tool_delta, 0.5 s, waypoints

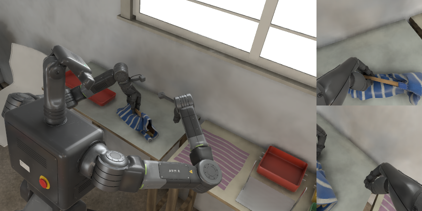R 147 907 988, -16 99 3, 38 3 92, 0, tips 15 44 124, 24 51 126, 7 51 125, -10 43 58, -21 41 52. L -52 942 1078, 5 85 -53, -44 -45 -77, 0, tips 13 -40 124, 24 -49 125, 6 -55 126, -10 -43 56, -22 -42 51. Base. Camera 1757, 4 64 77, 100 -7 0

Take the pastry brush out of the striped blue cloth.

R500500500t501512496i499495498m499495497r500500500l500500500 L500500500t502493497i498504499m500504499r500499500l501500500 B500500500
